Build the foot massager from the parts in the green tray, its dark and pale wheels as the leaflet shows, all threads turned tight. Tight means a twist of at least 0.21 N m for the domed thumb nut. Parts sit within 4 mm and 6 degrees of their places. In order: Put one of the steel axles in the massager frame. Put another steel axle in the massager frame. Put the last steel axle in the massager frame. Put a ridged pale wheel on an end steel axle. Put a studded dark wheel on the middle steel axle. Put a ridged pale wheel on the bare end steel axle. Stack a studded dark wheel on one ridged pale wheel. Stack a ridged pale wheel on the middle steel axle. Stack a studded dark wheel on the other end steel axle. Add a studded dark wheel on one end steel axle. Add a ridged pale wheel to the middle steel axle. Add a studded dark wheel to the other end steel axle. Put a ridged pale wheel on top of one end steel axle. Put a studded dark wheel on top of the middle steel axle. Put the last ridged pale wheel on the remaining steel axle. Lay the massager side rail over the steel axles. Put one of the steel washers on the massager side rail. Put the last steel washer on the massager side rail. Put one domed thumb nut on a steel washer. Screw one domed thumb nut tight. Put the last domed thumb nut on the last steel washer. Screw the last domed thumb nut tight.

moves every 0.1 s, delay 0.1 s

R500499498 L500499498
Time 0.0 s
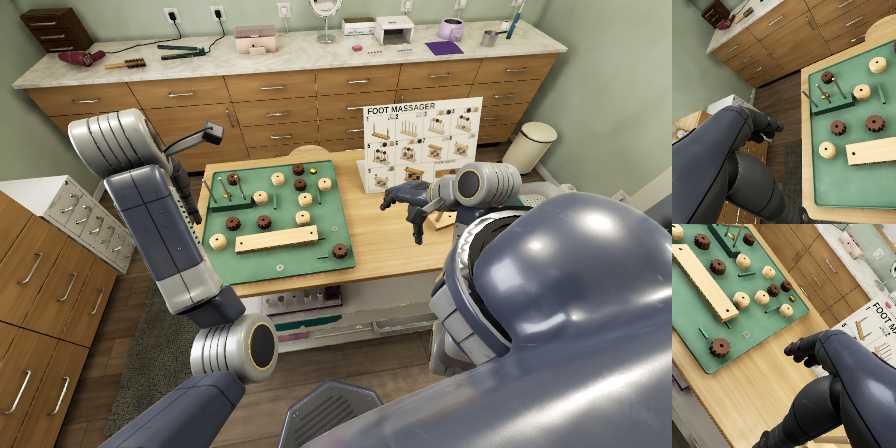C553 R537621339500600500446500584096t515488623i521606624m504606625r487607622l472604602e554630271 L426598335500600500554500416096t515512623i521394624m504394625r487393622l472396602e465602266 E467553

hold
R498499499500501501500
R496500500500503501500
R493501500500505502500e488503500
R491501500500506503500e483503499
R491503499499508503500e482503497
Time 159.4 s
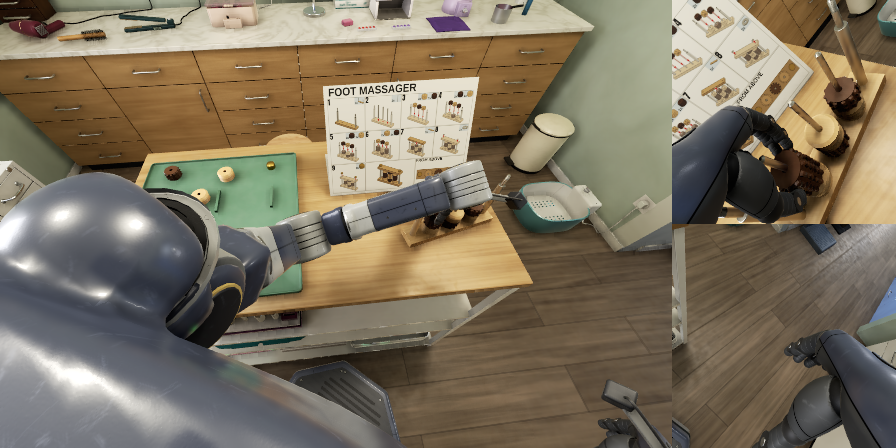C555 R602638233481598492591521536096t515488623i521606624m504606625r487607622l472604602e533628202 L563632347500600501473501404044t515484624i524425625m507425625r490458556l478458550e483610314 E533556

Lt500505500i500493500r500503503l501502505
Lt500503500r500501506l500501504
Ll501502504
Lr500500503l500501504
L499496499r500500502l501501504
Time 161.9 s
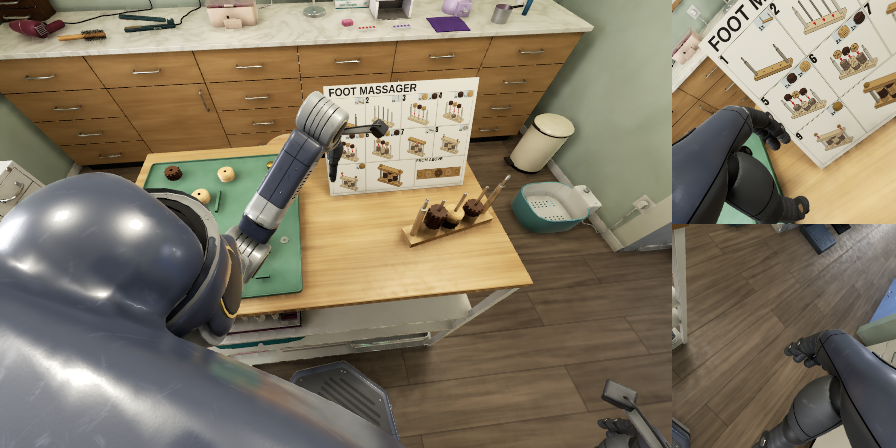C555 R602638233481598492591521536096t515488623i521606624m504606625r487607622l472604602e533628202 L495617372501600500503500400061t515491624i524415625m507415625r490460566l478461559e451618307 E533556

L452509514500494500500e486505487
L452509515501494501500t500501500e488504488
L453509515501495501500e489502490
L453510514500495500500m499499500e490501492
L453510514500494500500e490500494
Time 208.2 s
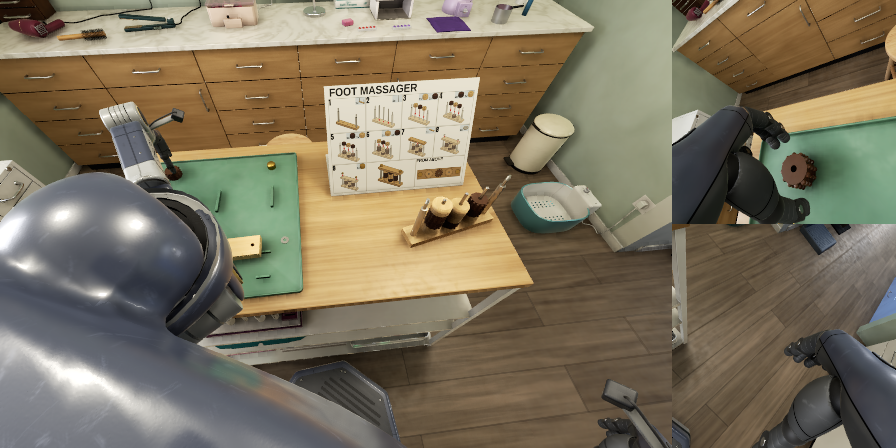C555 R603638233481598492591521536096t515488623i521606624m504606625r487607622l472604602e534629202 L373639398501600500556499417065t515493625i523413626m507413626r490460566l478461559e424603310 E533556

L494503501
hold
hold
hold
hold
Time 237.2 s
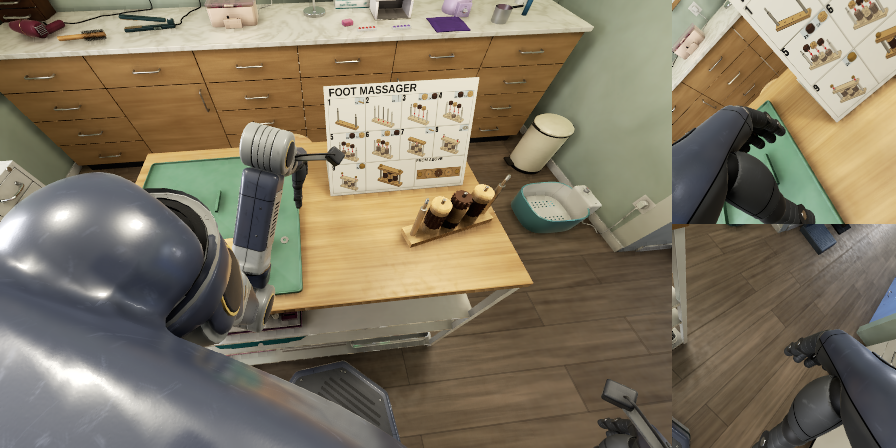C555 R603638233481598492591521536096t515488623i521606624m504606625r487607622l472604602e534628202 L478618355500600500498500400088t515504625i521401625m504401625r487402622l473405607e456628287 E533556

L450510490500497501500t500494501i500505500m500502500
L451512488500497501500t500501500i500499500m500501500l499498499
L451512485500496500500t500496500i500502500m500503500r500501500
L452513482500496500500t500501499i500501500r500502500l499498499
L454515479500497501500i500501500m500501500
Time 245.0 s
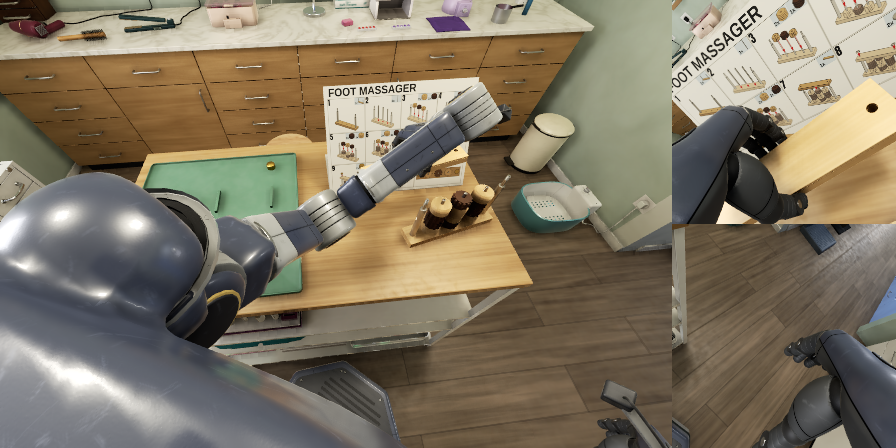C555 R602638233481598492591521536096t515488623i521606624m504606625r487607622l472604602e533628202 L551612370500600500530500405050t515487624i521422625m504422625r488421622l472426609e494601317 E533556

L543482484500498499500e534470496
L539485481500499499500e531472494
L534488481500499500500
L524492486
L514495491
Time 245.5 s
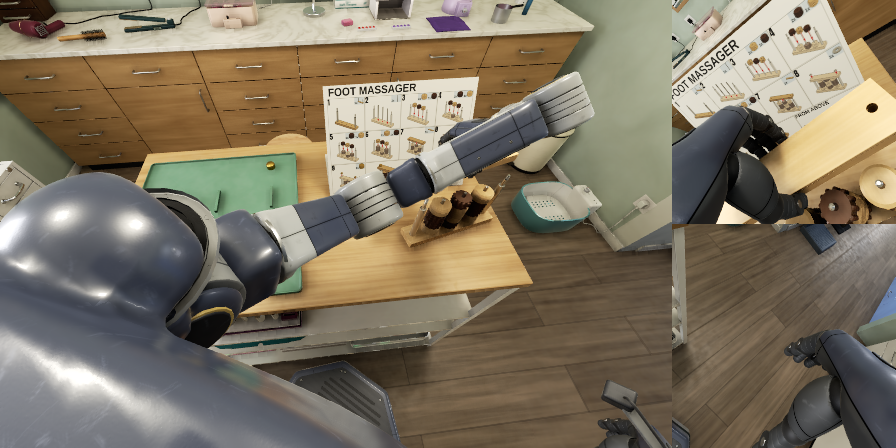C555 R602638233481598492591521536096t515488623i521606624m504606625r487607622l472604602e533628202 L572605362500600500533500406050t515487624i521422625m504422625r488421622l472426609e512585314 E533556

L505498496
L500499498500500499500
L498499499
hold
Lt501478497m501508499l500501500
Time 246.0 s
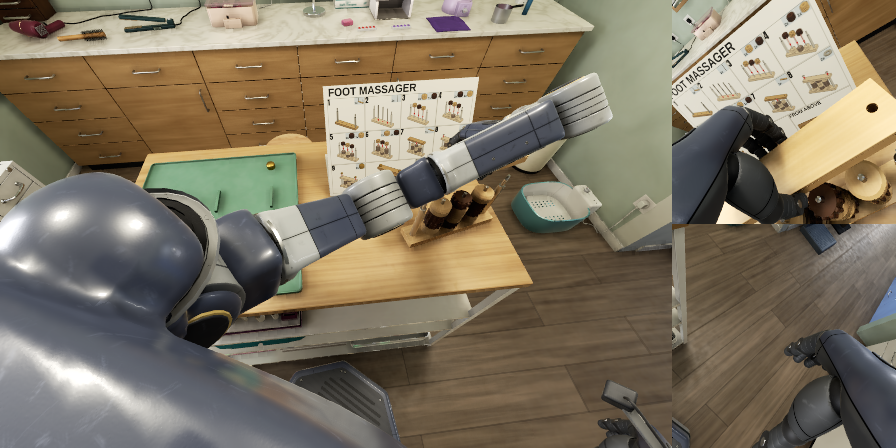C555 R602638233481598492591521536096t515488623i521606624m504606625r487607622l472604602e533628202 L576604359500600500533500406050t515487624i521422625m504422625r488421622l472426609e515583312 E533556

hold
L497499500
hold
hold
hold
L500501494500500501500
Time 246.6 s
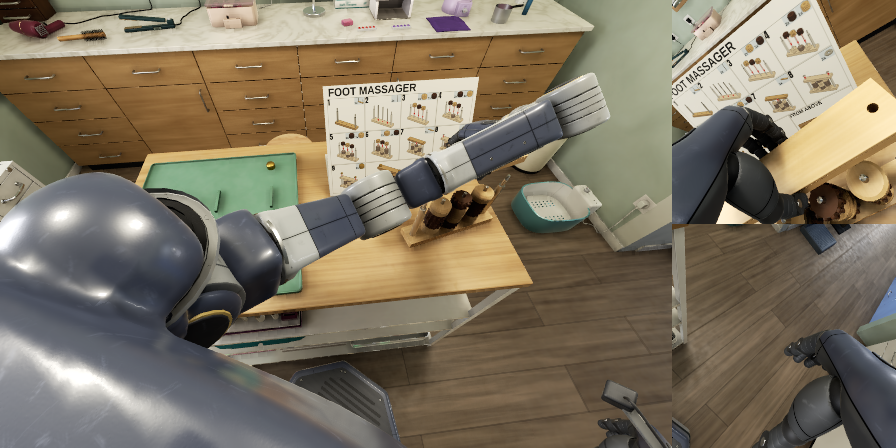C555 R602638233481598492591521536096t515488623i521606624m504606625r487607622l472604602e533628202 L576604360500600500533500406050t515488625i521422625m505422626r488421622l472427609e515583312 E533556

L503504490500500503500
L505507486499500504500
L505509485499500503500t501479497i499511499
L503509488499500502500
L501508494
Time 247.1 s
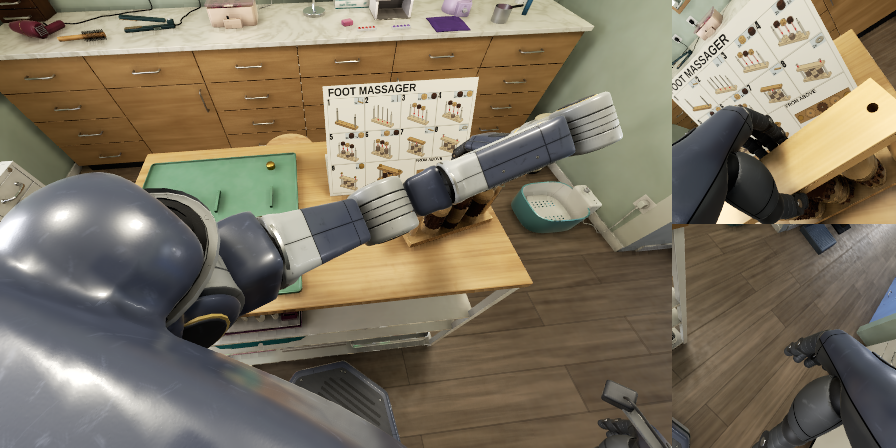C555 R602638233481598492591521536096t515488623i521606624m504606625r487607622l472604602e533628202 L578609354495600499533500406050t516488625i521422625m505422626r488421622l472427609e517583309 E533556

hold
L498500500t500480497m500507498
hold
Lt500481497i500510498
hold
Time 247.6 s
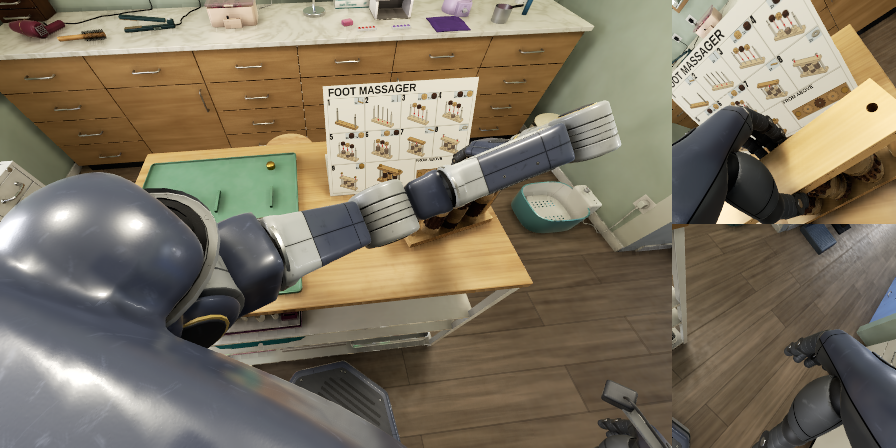C555 R602638233481598492591521536096t515488623i521606624m504606625r487607622l472604602e533628202 L578610353495600498533500406050t516488625i520422626m504422625r488421622l472427609e518584308 E533556

L499500499
L499501499501501499500t500479497i500511499r499503499
L498503499t500477497
L498504500t500477496m500508498
L499504500r500502500
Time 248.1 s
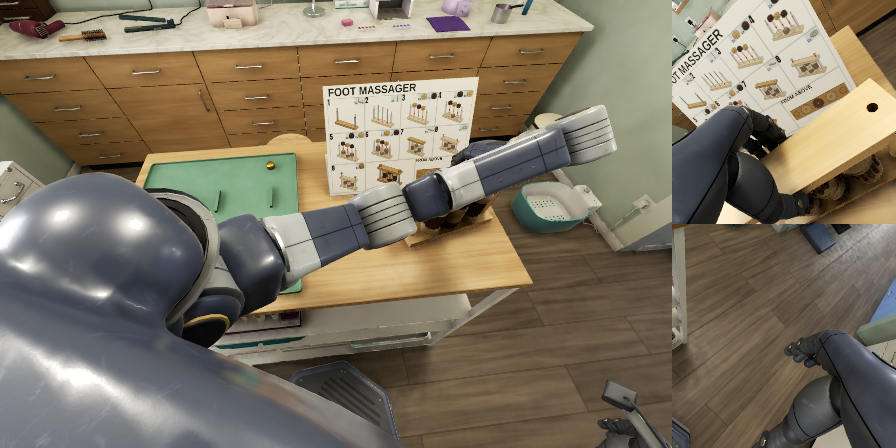C555 R602638233481598492591521536096t515488623i521606624m504606625r487607622l472604602e533628202 L578611353495600499532501405050t516488625i521422626m504422625r487422621l472427609e517585308 E533556

L499503499t500478496
L498504499t499479497m500507498
L498504499
L499503499t499480497i500511498
L499504499
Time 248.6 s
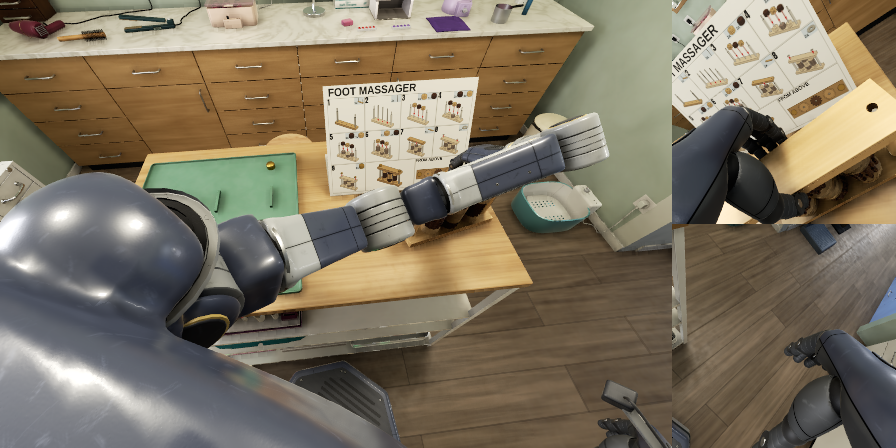C555 R602638233481598492591521536096t515488623i521606624m504606625r487607622l472604602e533628202 L578614353495600499532501405050t516488624i521422626m504422625r487421622l472427609e516587308 E533556

L498504499
L498504500
L498504500
L498504499t500479497
L499504499
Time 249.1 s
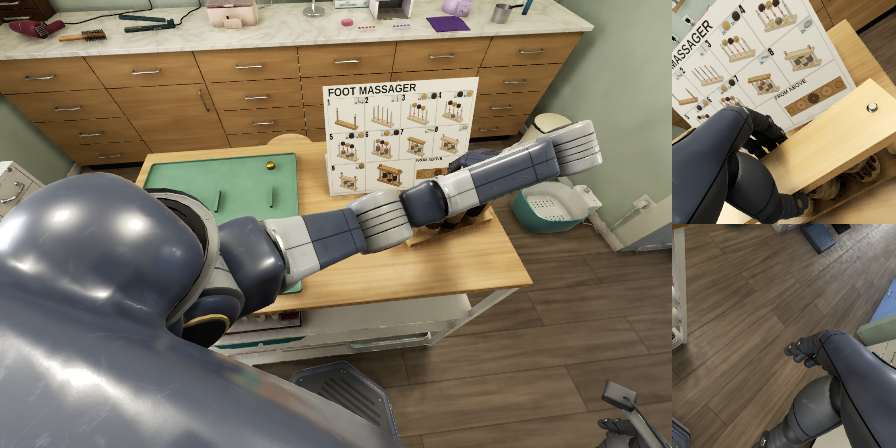C555 R602638233481598492591521536096t515488623i521606624m504606625r487607622l472604602e533628202 L578618353495600499532500405050t516488624i521422625m504422625r487421622l472427609e516588308 E533556

L499504499
L498503499
L498503500
L498503500
L498502499
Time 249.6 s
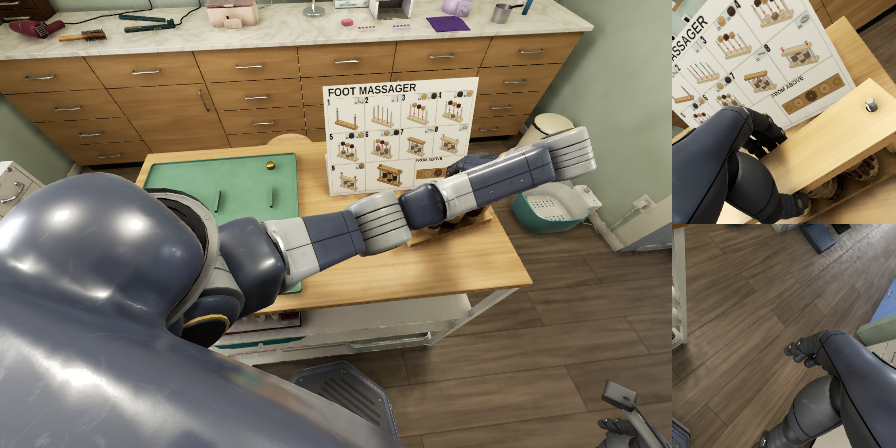C555 R602638233481598492591521536096t515488623i521606624m504606625r487607622l472604602e533628202 L578620353495600499532501405050t516488624i521422625m504422625r487421622l472427609e516589307 E533556

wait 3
Lt499489499i500506499m500504499r500501500
Lt500501500i500501500m500501500r500501500
Lt500502500i500499500m500499500r500498500l500498500
Lt500503500i500497500m500497500r500497500l500497500
L499501499t500503500i500496500m500496500r500495500l500495500
Lt500506500i500492500m500492500r500492500l499487500
Li500492500m500492500r500492500l499484499
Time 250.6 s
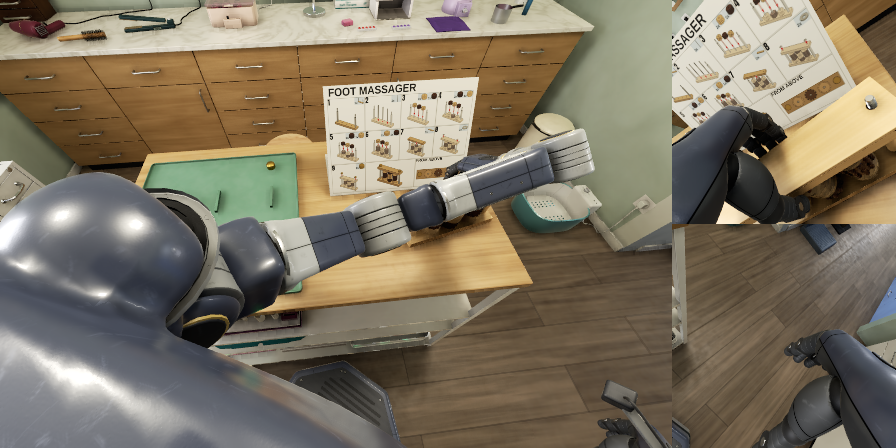C555 R602638233481598492591521536096t515488623i521606624m504606625r487607622l472604602e533628202 L578621353495600499532501405057t516491625i521419625m504419625r487418622l472424609e516589307 E533556

Lt499504500l501489499
Lt499501500l502497500
Ll501501501
L498497500l499500500
L498494500l499499500
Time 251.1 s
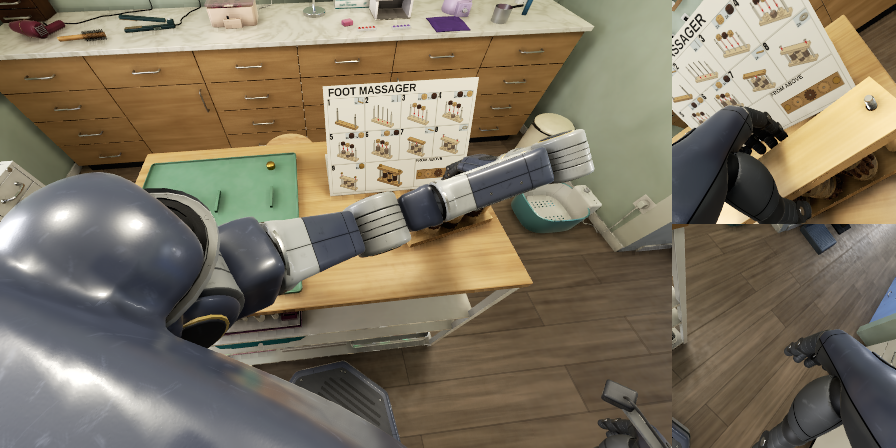C555 R602638233481598492591521536096t515488623i521606624m504606625r487607622l472604602e533628202 L578621353495600499532500405070t515496625i521411625m504411625r487410622l473409609e516589307 E533556

L499489500
L499484499
L499484499
L499488499
L499493499
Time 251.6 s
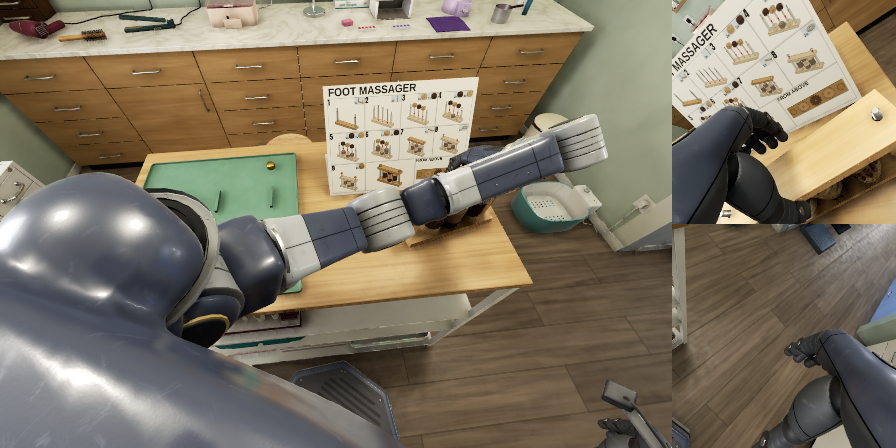C555 R602638233481598492591521536096t515488623i521606624m504606625r487607622l472604602e533628202 L578614353495600499533501405070t515496625i521411625m504411625r487410622l472409609e517587308 E533556

hold
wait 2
L498499500i500499500m500501500
Lt500504500i498495500m500513496r501507499l500501500
Lt500510500i496489500m501534482r501528491l503519502
Lt500514499i495489500m501540463r502546467l506544490
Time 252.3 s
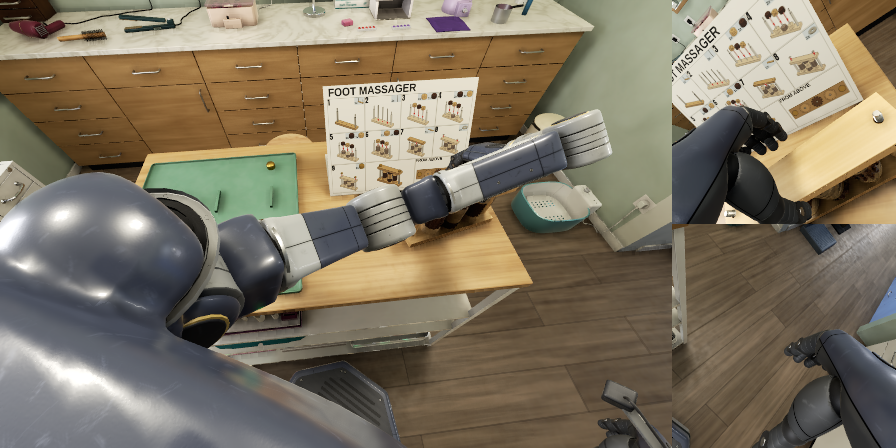C555 R602638233481598492591521536096t515488623i521606624m504606625r487607622l472604602e533628202 L578613353495600499532500405069t515498625i520408625m504419623r487415621l473411609e517586308 E533556

Lt500512498i496489498m502531459r502540452l507550464
Lm501513471r502519459l503530451
Li499497499m501503488r501504477l501508465
Lm500501494
Lm500500496r500500496
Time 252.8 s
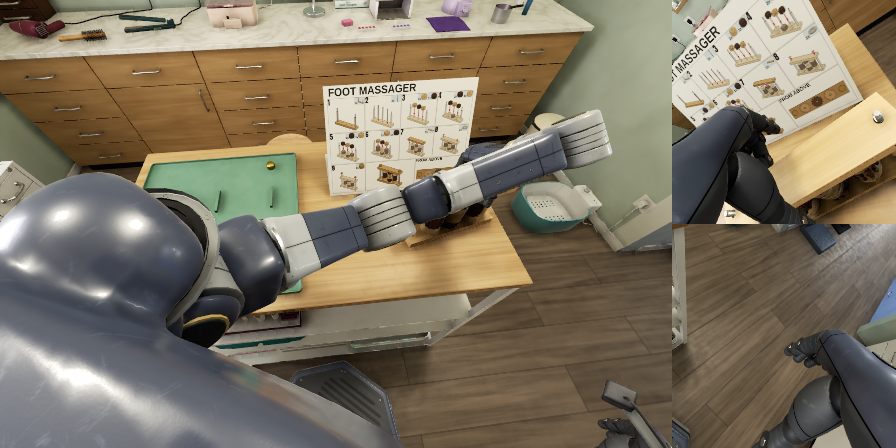C555 R602638233481598492591521536096t515488623i521606624m504606625r487607622l472604602e533628202 L578613353495600499532501405071t515512623i515394624m506456578r490460569l479462564e517586308 E533556

Ll501500498
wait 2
Ll500500499
hold
L498499499 B501499500
L497499499l500499499 B502498500
L496500499 B502498500
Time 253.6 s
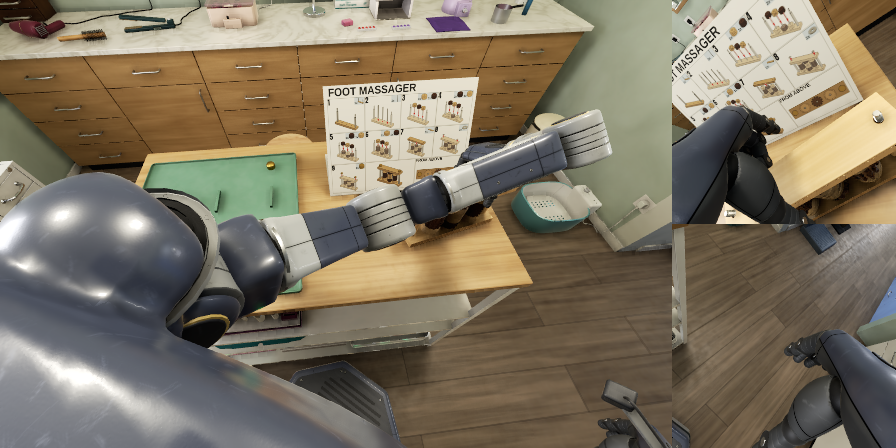C555 R602638233481598492591521536096t515488623i521606624m504606625r487607622l472604602e533628202 L578613353495600499532500405071t515512623i515394624m506457575r490460566l479462561e517586308 E533556

L495500499 B502498500
L494500498 B503497500
L494499498 B504497500
L494499499 B504497500
L493499499 B504496500
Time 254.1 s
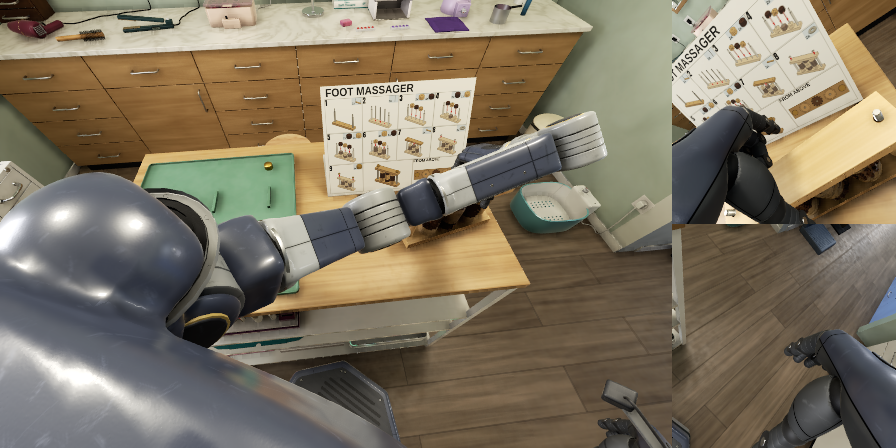C555 R602638233481598493591521536096t515488623i521606624m504606625r487607622l472604602e533628202 L576613352495600499532501405071t515512623i515394624m506457575r490460566l479461560e515588309 E533556

L492500498 B505495500
L492500497 B506495500
L492499498 B506495500
L491499498 B506495500
L490499498 B506494500
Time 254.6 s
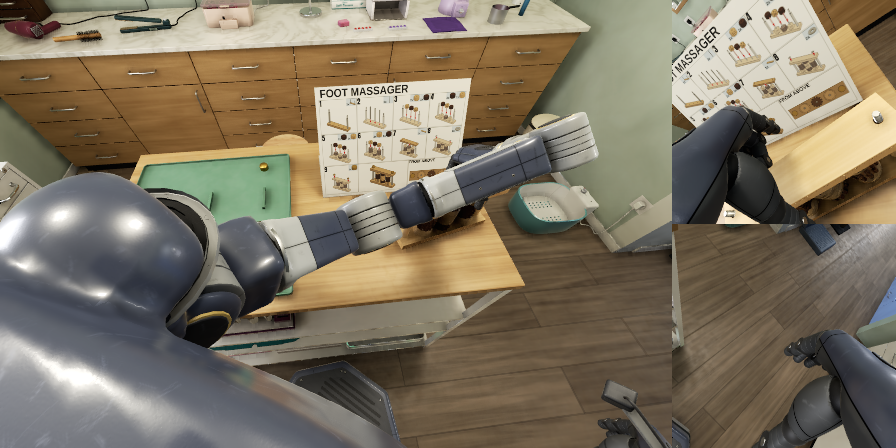C555 R602638233481598492591521536096t515488623i521606624m504606625r487607622l472604602e533628202 L572613352496600499532501405071t515512623i515394624m506457575r490460566l479461560e512592309 E533556

L490499497 B506494500
L490500497 B507494500
L490500497 B507494500
L490499498 B507493500
L491499497e497507497 B507493500
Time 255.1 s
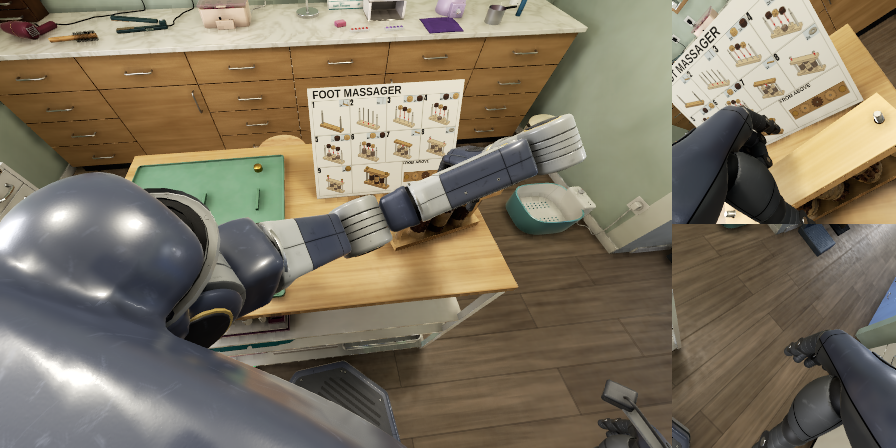C555 R602638233481598493591521536096t515488623i521606624m504606625r487607622l472604602e533628202 L568613350496600499532501405071t515512623i515394624m506457575r490460566l479461560e509595310 E533556

L490499496e501512486 B507493501
L489500497e503514482 B507494501
L489500497e502512484 B508494500
L490500497e501510486 B508493500
L490500498e501508488 B507493500
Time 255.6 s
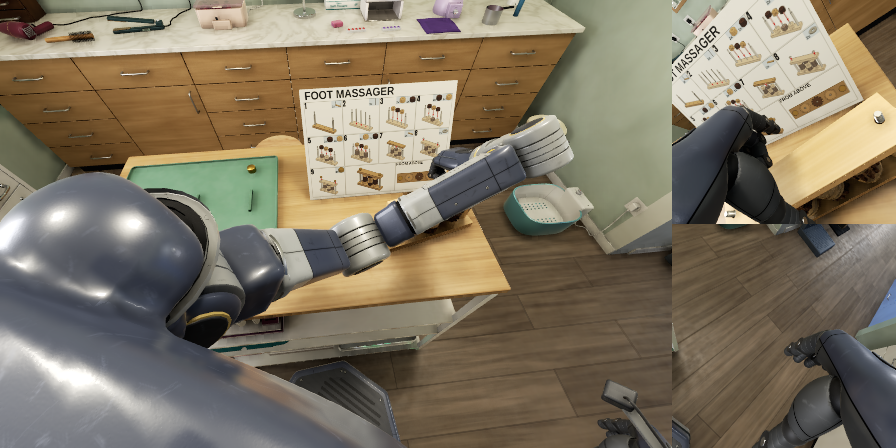C555 R602638233481598493591521536096t515488623i521606624m504606625r487607622l472604602e533628202 L562613349496600499532500405071t515512623i515394624m506457575r490460566l479461560e509602304 E533556

L490500498e500507489 B507494500
L490499497e500507490 B507494500
L490499497e500506492 B507494500
L491500497e499506492 B506494500
L491499498e499504493 B506494500
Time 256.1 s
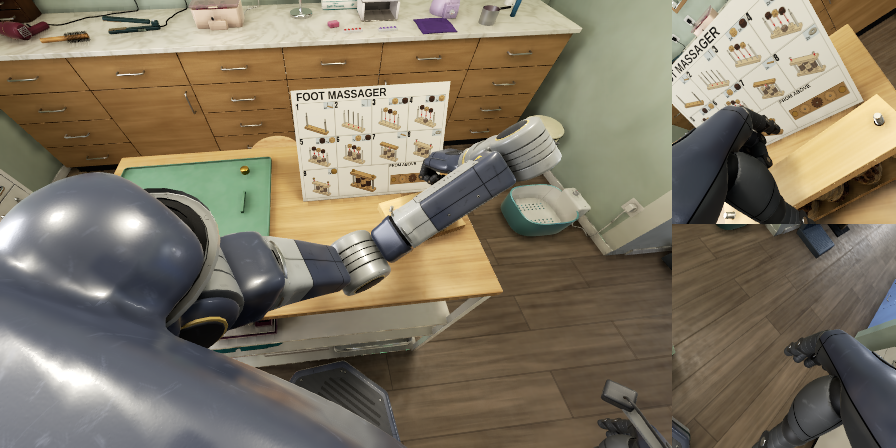C555 R602638233481598492591521536096t515488623i521606624m504606625r487607622l472604602e533628202 L557613348496600499532500405071t515512623i515394624m506457575r490460566l479461560e509606298 E533556

L491499498e499504493 B506495500
L492500497e500504494 B505495500
L492500498e500504495 B505495500
L493499498e499503496 B505496500
L494499498e499502496 B504497500
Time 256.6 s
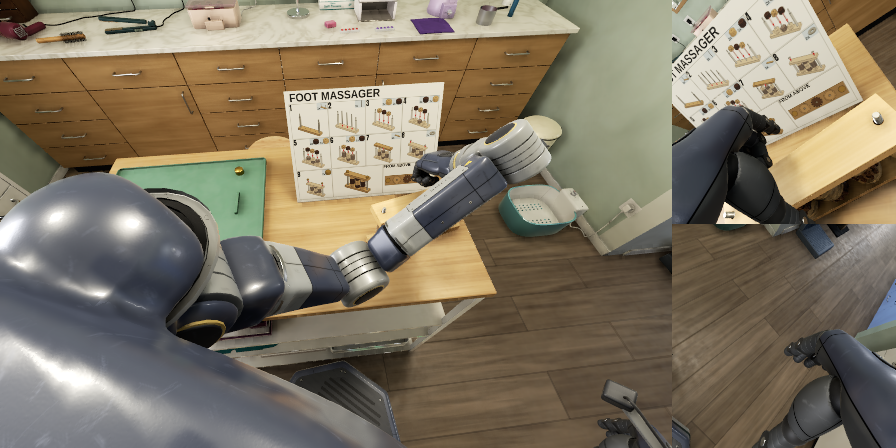C555 R602638233481598492591521536096t515488623i521606624m504606625r487607622l472604602e533628202 L553613347496600499532500405071t515512623i515394624m506457575r490460566l479461560e508609294 E533556

L494500499e499502496 B503497500
L494500499e500502497 B503497500
L495499498e500501498 B503497500
Le500501499 B502498500
L497500499 B502499500
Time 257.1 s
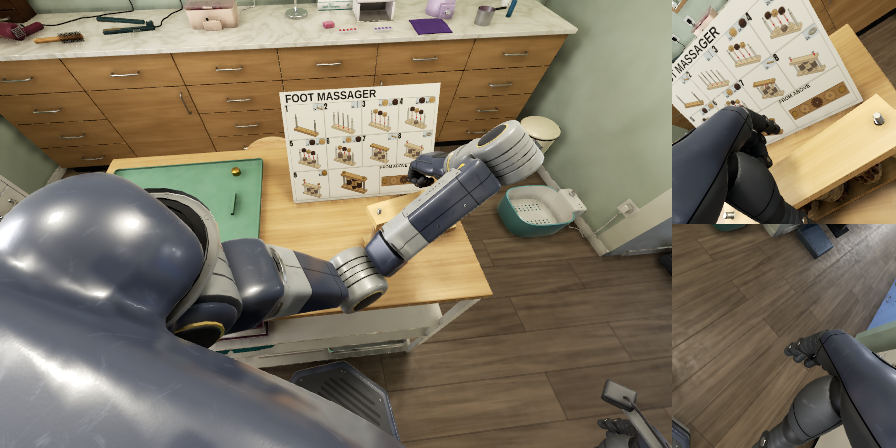C555 R602638233481598492591521536096t515488623i521606624m504606625r487607622l472604602e533628202 L551613346496600499532500405071t515512623i515394624m506457575r490460566l479461560e508610292 E533556

hold
L497499500 B501499500
hold
hold
hold
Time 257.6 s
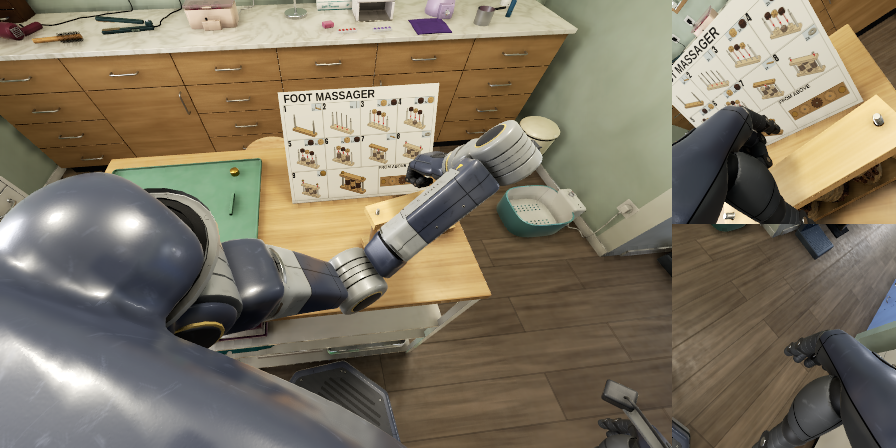C555 R602638233481598492591521536096t515488623i521606624m504606625r487607622l472604602e533628202 L550613346495600499532500405071t515512623i515394624m506457575r490460566l479461560e507610292 E533556

hold
hold
hold
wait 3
R499502499e501503500 Le504501496
R499507499e501508500 L499498499e508503494
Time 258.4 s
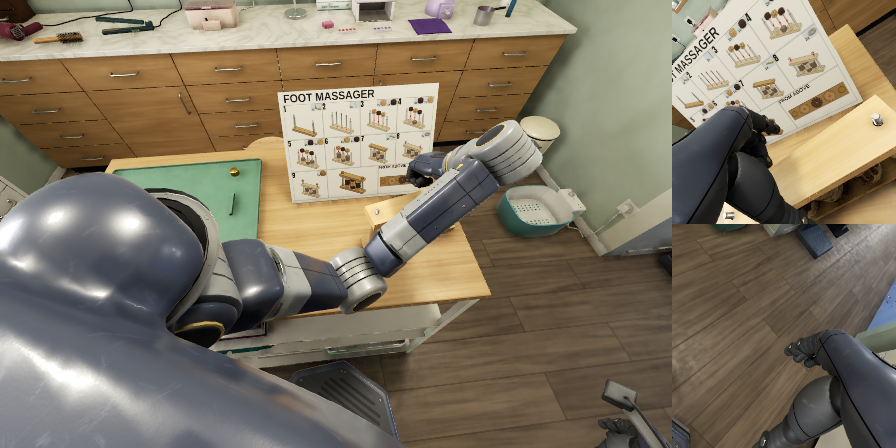C555 R602638233481598492591521536096t515488623i521606624m504606625r487607622l472604602e533628202 L550613346495600499532501405071t515512623i515394624m506457575r490460566l479461560e507610292 E533556

R499512500e501513500 L499498499e511505494
R499514500e501516501 Le513507493
R499515499e501517501 Le513507493
R499515499e501517500 Le513507494
R499514500e501516500 Le511506495
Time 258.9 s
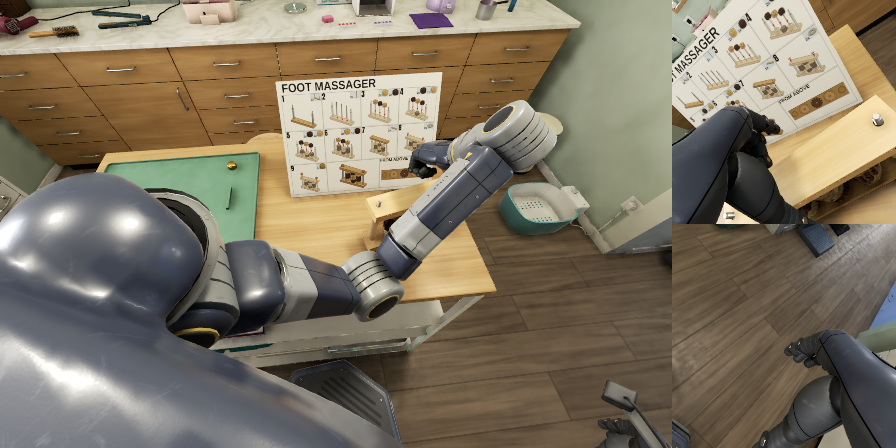C555 R602638233481598492591521536096t515488623i521606624m504606625r487607622l472604602e533628202 L550606346496600499532500405071t515512623i515394624m506457575r490460566l479461560e513607288 E533556

R499512500e501513500 L499500499e509505496
R499508499e501509500 Le506503498
hold
R499500500
hold
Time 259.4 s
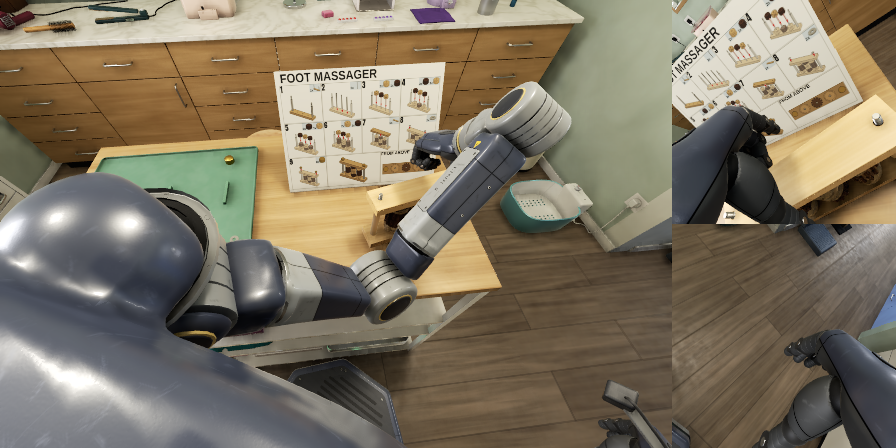C555 R602637233481598492591521536096t515488623i521606624m504606625r487607622l472604602e533629202 L550600346495600499532500405071t515512623i515394624m506457575r490460566l479461560e517603286 E533556

hold
hold
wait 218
L497495502
L493491505t501498501i500502501e505495500
L483491514e506495496
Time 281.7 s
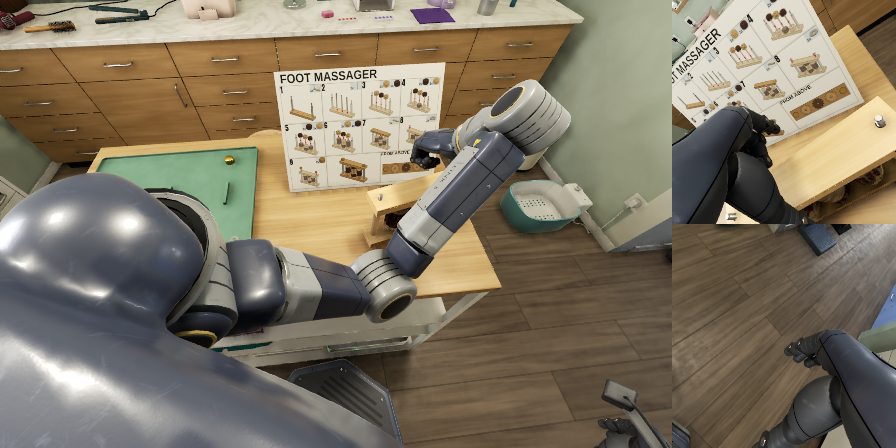C555 R602638233481598492591521536096t515488623i521606624m504606625r487607622l472604602e533628202 L549599347495600499532501405071t515512623i515394624m506457575r490460566l479461560e517603287 E533556

L473493523t500496501i500503501e506495495
L464500528500499499500t500493502i500504501m500500499e504497495
L460507530t500495501i500505501e501500496
L457510529t500493502i500507502r500500499l500500499e496504503
L456510527t500498500i500504500r500501500
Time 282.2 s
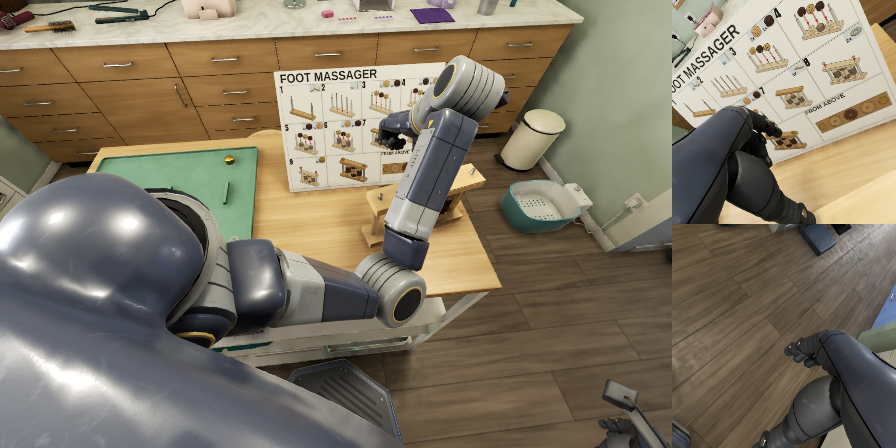C555 R602638233481598493591521536096t515488623i521606624m504606625r487607622l472604602e533629202 L535599359497600498533499406062t515506625i515400625m506456574r490460566l479461560e520601284 E533556

L455510524501499500500i500503500r500501500
L453509521t500494501i500508501m500500498r500500498l501500498
L451507517t500499499i500502499m500500501r500499500l501500500
L450505513501499499500t500499499i500502499m500500501
L450503507
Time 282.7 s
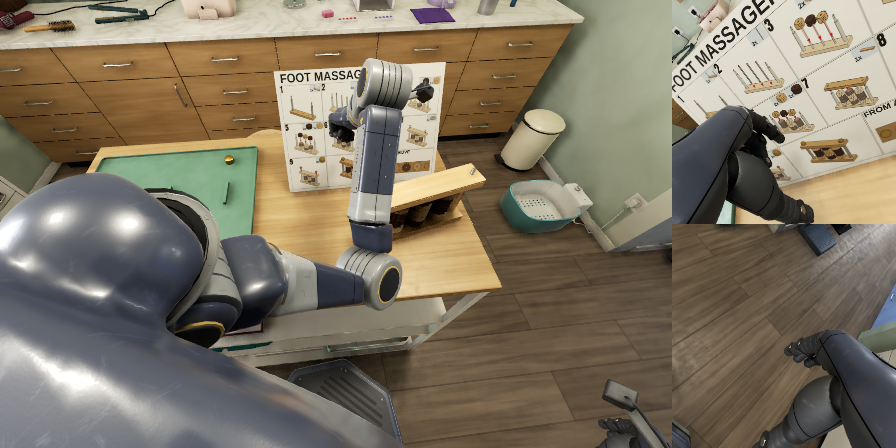C555 R602637233481598492591521536096t515488623i521606624m504606625r487607622l472604602e533629202 L507604373497600499534500406052t516500625i516409626m506457574r490460565l479461559e513605291 E533556

L449501502t499498500i499504496l500500501
L449500496t499496500e490504508
L450501489500499500500t500496499i500506492
L453506483t500496498
L456511479t500496495i500504492
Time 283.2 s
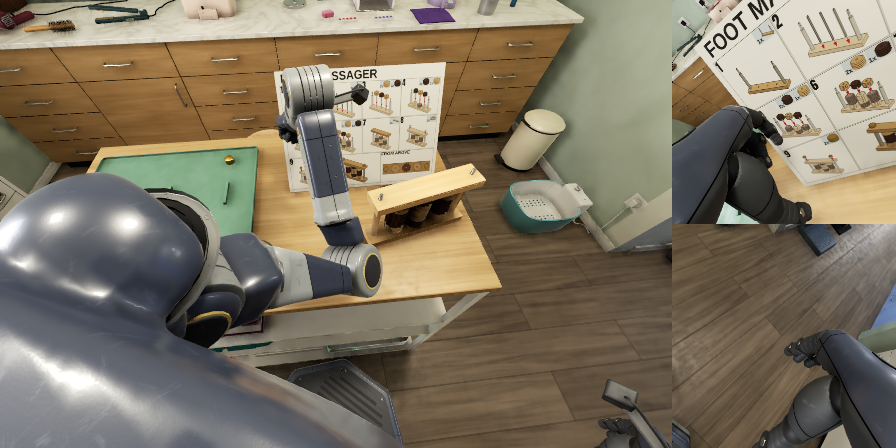C555 R602637233481598492591521536096t515488623i521606624m504606625r487607622l472604602e533629202 L479605371498600500535500406046t515497624i515415619m506457574r490460566l479461560e506609296 E533556

L460517475500499499500t500495493
L464523472t500494490i500504493
L468528471t500495491
L471531470t500496492i501505495
L472531470500499499500t501496494
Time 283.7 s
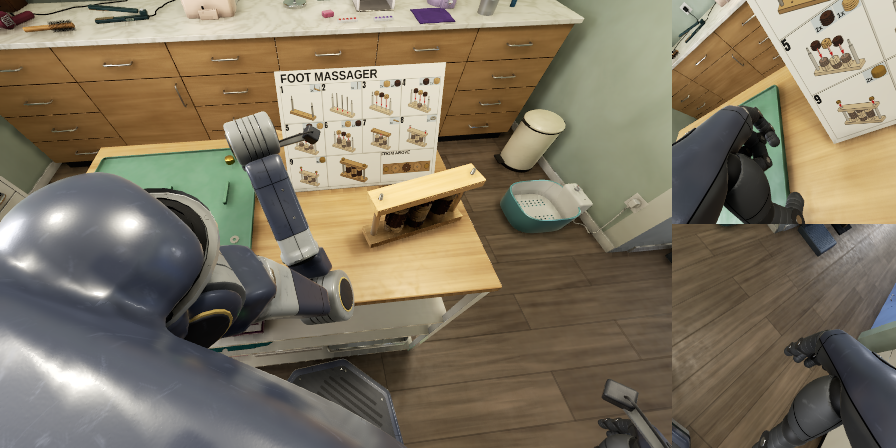C555 R602637233481598492591521536096t515488623i521606624m504606625r487607622l472604602e534629202 L459618357499600500536500407034t515488612i515421609m506457574r490459566l479461560e494620288 E533556

L472528471t501496495i501505499
L474521476t501496497e456514461
L478514482t500497499i500501500e456508467
L480511484t500495499i500504499m500500499r500500499l500500499e440503465
L478511482500499500500i500502500m501500500r500501500l501500500e428495458
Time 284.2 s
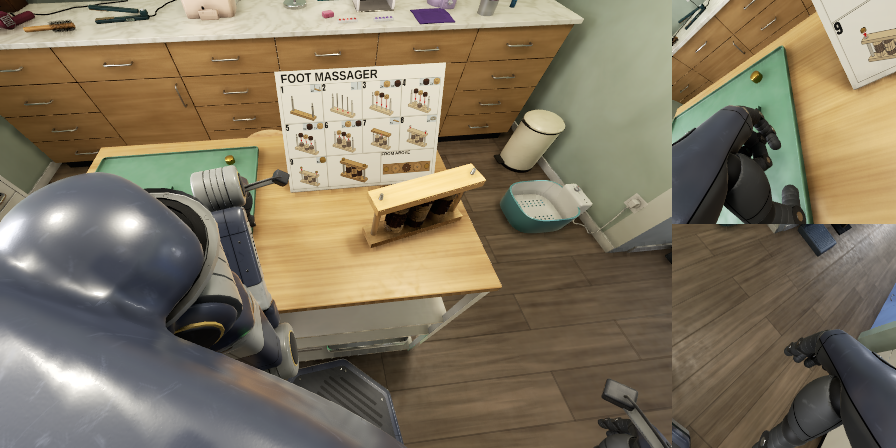C555 R603638234481598492591521536096t515488623i521606624m504606625r487607622l472604602e534629202 L446631344500600500536500407026t516482607i516426608m506457574r490459566l479461560e470630265 E533556

L475512476i500503499m500500499r500500499l500500499e435484449
L476512473t500501500i500501500m500500501r500500501l500500501
L483508479500500499500t500501500i500501500
L491504487t501496499i501505499m500500498r500500499l500500499
Lt501498500i500500501m500500499r499500500l501500500
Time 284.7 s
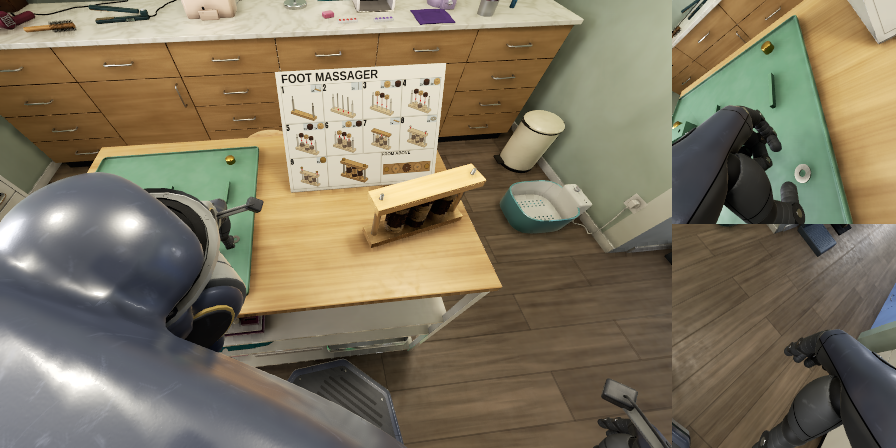C555 R603638234481598493591521536096t515488623i521606624m504606625r487607622l472604602e534629203 L435636333500600500537500407022t516480606i517429607m506457575r490460566l479461560e442623241 E533556

Lt501496499i501504499m500500499r500500499l500500499
L500500500t500500501i499498501m500500501r500500501l500500501
Lm500500501
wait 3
L500500500
hold
hold
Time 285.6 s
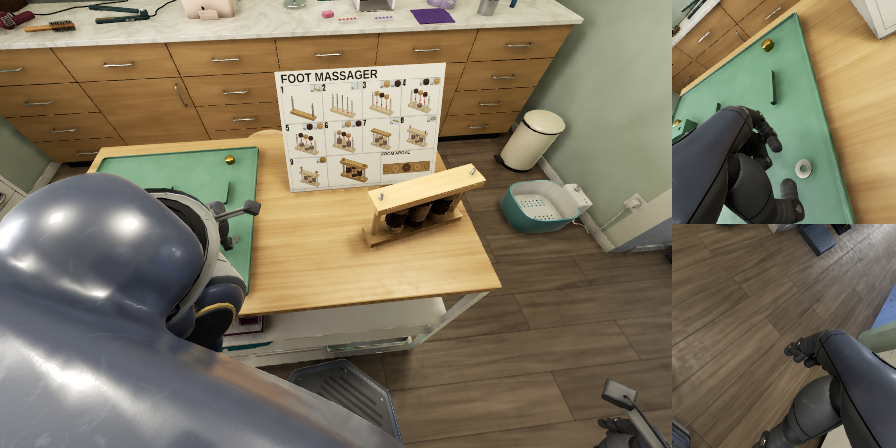C555 R603638234481598492591521536096t515488623i521606624m504606625r487607622l472604602e534629202 L434636332500600500537500407018t517477606i517430608m506457574r490460566l478461560e441622239 E533556

L502503500
L504507501
L505512502
L504515502
L502513500
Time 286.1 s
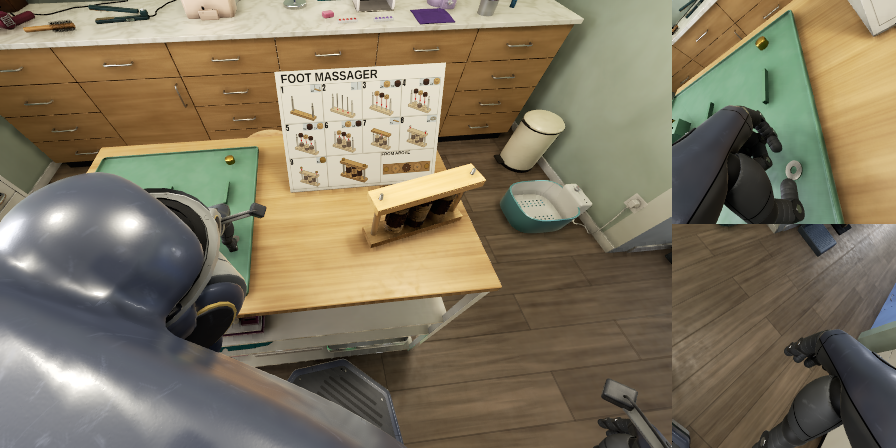C555 R603638234481598492591521536096t515488623i521606624m504606625r487607622l472604602e534629202 L436641333500600500537500407019t517477606i517429608m506457574r490460566l478461560e441621238 E533556

L501509499
L500505500
hold
hold
L500499499
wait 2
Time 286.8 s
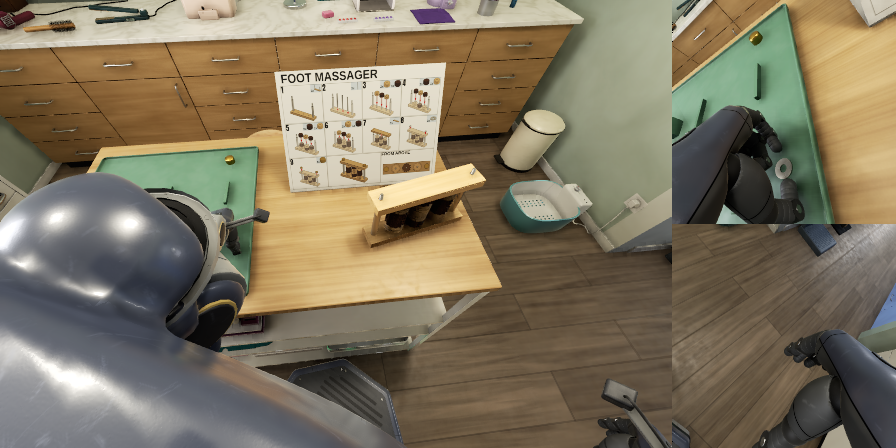C555 R603638234481598492591521536096t515488623i521606624m504606625r487607622l472604602e534629202 L436644333500600500537500407019t517477606i517429608m506457574r490460566l478461560e440620235 E533556

Lt501496500i501504500
Lt501495500i501505500
Li501505500
Li500505500
Lt500499500i500505500
Lt500498500i500505500
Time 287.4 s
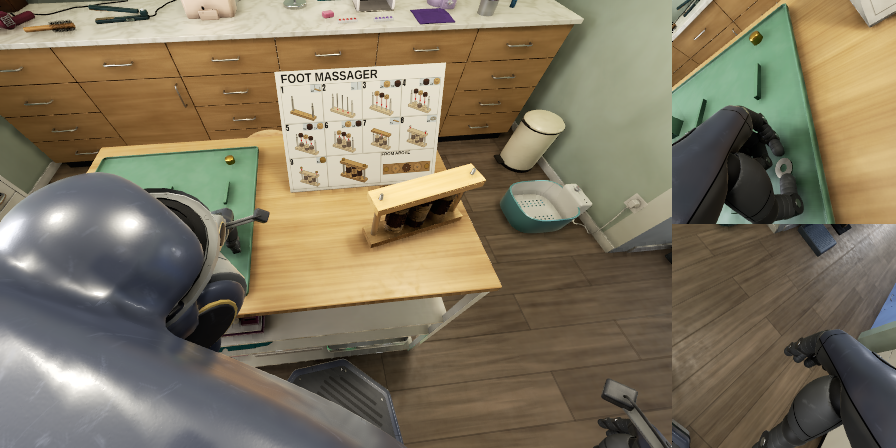C555 R603638234481598492591521536096t515488623i521606624m504606625r487607622l472604602e534629202 L436644333500600500537500407010t518472606i518436608m506457574r490460566l478461560e440620235 E533556

Lt500497500i501505500
Lt500496500i501505500
Lt500500499i500501499
Lt500499498i500502498m500500498r500500498l501500498
Lm500500497r500500497l501500497
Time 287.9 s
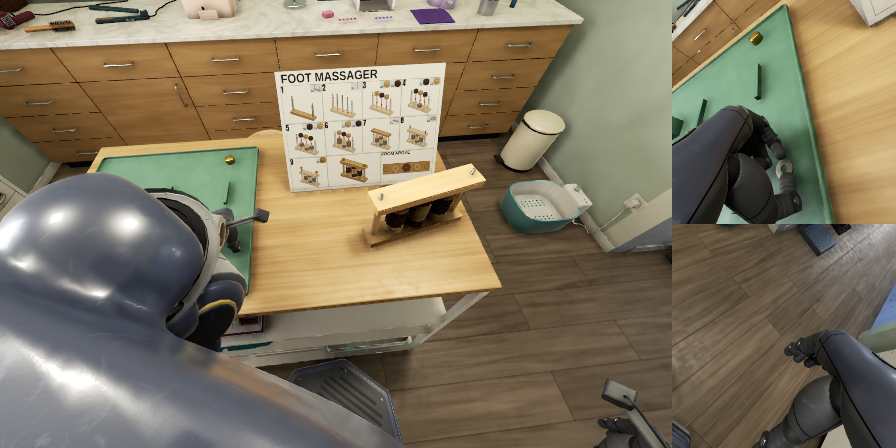C555 R603638234481598492591521536096t515488623i521606624m504606625r487607622l472604602e534629202 L436644333500600500537500407007t517471607i518440608m506457574r490460566l478461560e440620235 E533556

Lt500497499i500503499
Lm500500498r500499498l500499498
hold
hold
L500496500
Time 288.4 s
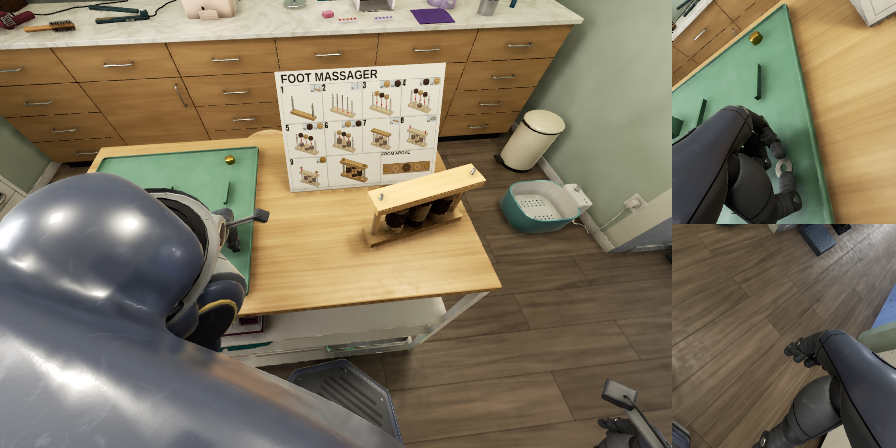C555 R603638234481598492591521536096t515488623i521606624m504606625r487607622l472604602e534629202 L436644333500600500537500407007t518470607i518439609m506456570r490459563l479460556e440620235 E533556

L501491500
L503489504
L508489510500501500500
L517489520500502500500
L526488527500503500500
